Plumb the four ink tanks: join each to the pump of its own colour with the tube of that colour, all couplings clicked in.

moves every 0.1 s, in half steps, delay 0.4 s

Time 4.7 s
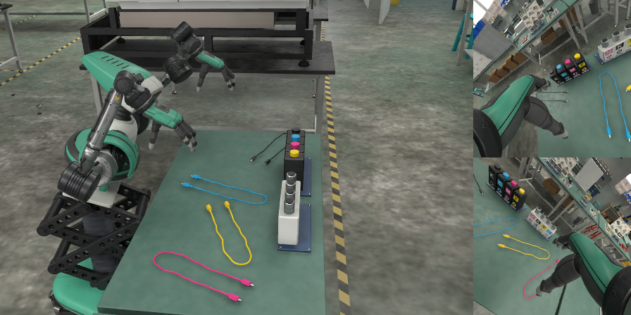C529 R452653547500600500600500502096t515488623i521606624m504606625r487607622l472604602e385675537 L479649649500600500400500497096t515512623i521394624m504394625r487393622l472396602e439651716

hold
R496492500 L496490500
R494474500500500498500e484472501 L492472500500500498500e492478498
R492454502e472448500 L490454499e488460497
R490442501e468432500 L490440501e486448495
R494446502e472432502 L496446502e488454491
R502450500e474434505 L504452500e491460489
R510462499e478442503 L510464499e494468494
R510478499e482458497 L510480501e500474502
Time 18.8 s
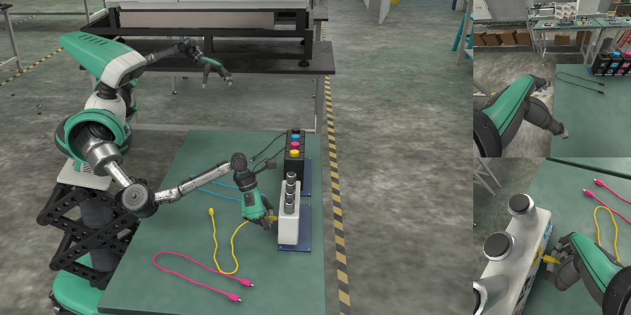C529 R523726554551580532487544411003t518533607i519557608m506545562r490543556l478541551e422705556 L476678740513584447403501477096t515512623i521394624m504394625r487393622l472396602e374673791

R504498498502504502500t503518490i503484490
R508496498502506506500t503519489i504483489
R512496499502506508500t504520489i504482489
R514496501500508506500
R516498499500506504500
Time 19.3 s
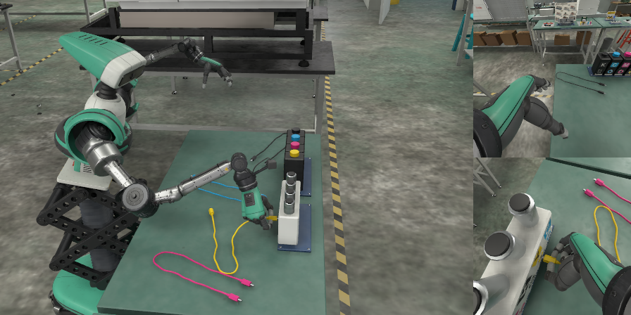C529 R524726554551580532486544411003t518533607i519557607m506545563r490543556l478541551e422705556 L476678740513584447403501477096t515512623i521394624m504394625r487393622l472396602e374673791

R518498499500506502500
R516498499500504502500
hold
R508498498500496498500
R504498498500494496500
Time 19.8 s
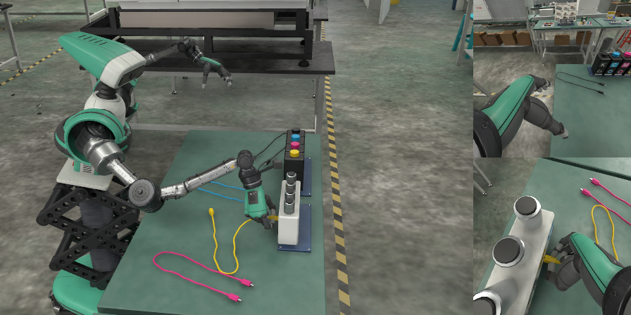C529 R525725554548582530479544413002t517534606i518557608m506545563r490543556l478541551e427703560 L476678740513584447403501477096t515512623i521394624m504394625r487393622l472396602e374673791

hold
hold
hold
Rt503510495i502490495
Rt499500500i500499500
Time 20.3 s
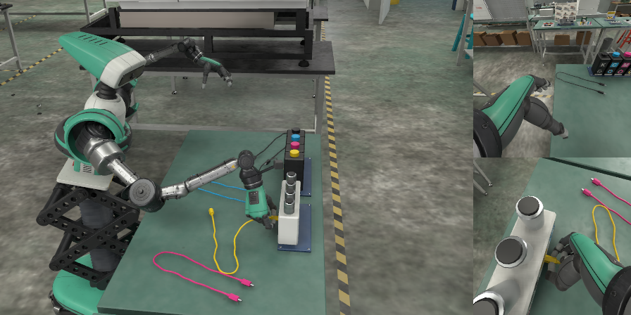C529 R526725554549582530480544412002t517534606i518557608m506545563r490543556l478541551e427703560 L476678740513584447403501477096t515512623i521394624m504394625r487393622l472396602e374673791

Rt500499500i500501500
Rt500498500i500501500
Rt501497500i500501499
Rt501497500i500502499
Rt500492500i499510499m500499504r500500503l500499503
Rt500492500i498512499m500500506r500499504
Rt500495500i499508500m500500506r501497505l501498506
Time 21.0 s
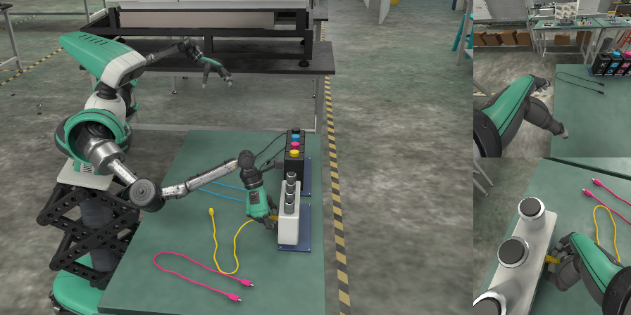C529 R526725554549582530481544412005t516533607i518559609m506545563r490543556l478541551e427703560 L476678740513584447403501477096t515512623i521394624m504394625r487393622l472396602e374673791

Rm500500506r500498505
Rm500499505r500500504l500500503
R498498500r500501503l500500502
R496496500r500500502l500500502
R496492500m500500501r500500502
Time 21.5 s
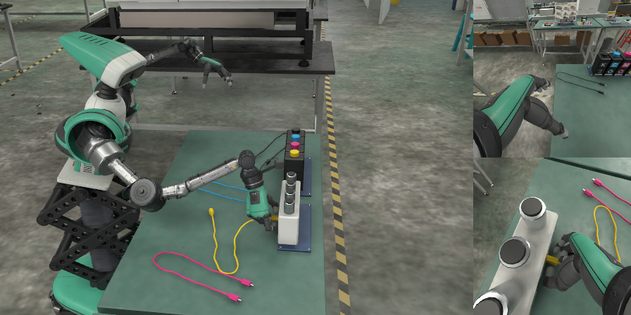C529 R527725554549582530481544412019t516524607i517571607m506545569r490541560l478540555e427703560 L476679740513584447403501477096t515512623i521394624m504394625r487393622l472396602e374673791

R496484502
R496472500r500500501
R490462499e499484490
R482454501
R470448502500498500500
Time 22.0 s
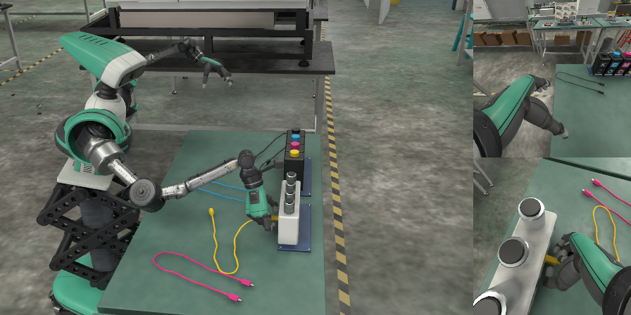C529 R526725554549582530481544412019t517524607i517571608m506544574r490541565l478539559e427703560 L476679740513584447403501477096t515512623i521394624m504394625r487393622l472396602e374673791

R454444499
R448450497498488500500
R456460494494476500500
R468472492494466502500
R474476491494464500500
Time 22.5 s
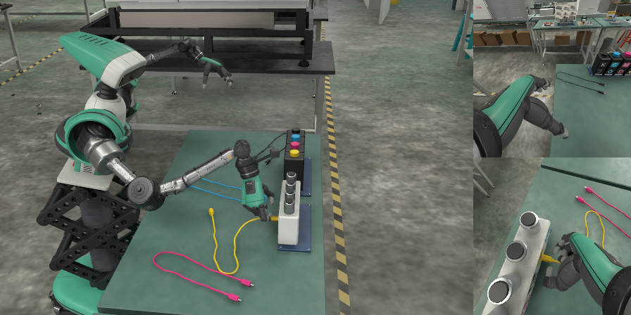C529 R522715554549582530481544412019t517524607i517571608m506544574r490541566l478539559e426700557 L476679740513584447403501477096t515512623i521394624m504394625r487393622l472396602e374673791

R474478491492464498500
R475480489492462498500
R475482489492462498500
R475482487492464498500
R477486487494464496500e459484474
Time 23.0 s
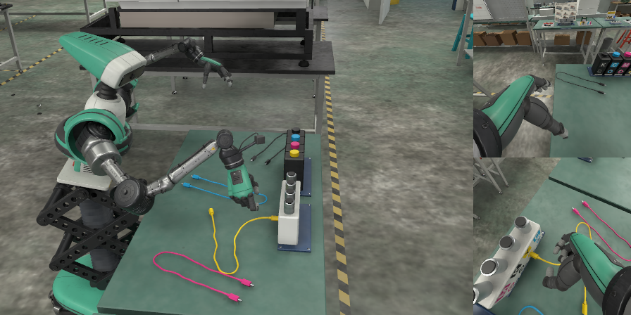C529 R512705553542583536500540408019t517524607i517571608m506544574r490541566l478539559e418698550 L476679740513584447403501477096t515512623i521394624m504394625r487393622l472396602e374673791

R479486487494464496500
R479488485494464496500
R479490485494464496500
R481494485494464494500
R481494485494464494500
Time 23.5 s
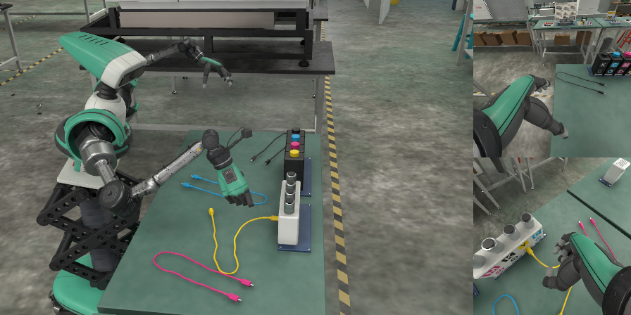C529 R505701550531585542532533411019t517524607i517571608m506544574r490541566l478539559e409695543 L476679740513584447403501477096t515512623i521394624m504394625r487393622l472396602e374673791

R481494485496464494500
R483494485496464492500
R485494485496464492500
R485494483496464492500
R485494483496464492500
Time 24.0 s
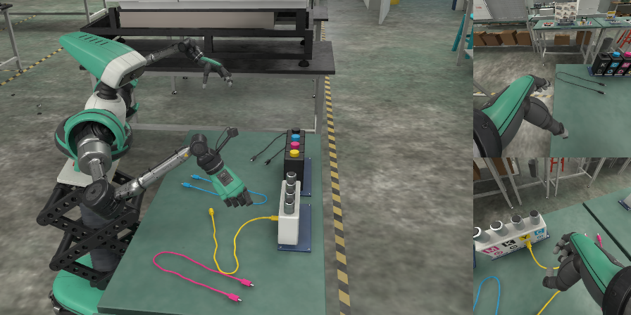C529 R499699547520586546561526425019t517524607i517571608m506544574r490541566l478539559e399692538 L476679740513584447403501477096t515512623i521394624m504394625r487393622l472396602e374673791

R483496483496464492500
R485498483498464492500
R487500483498464494500
R487500485498464492500
R487498487500464492500
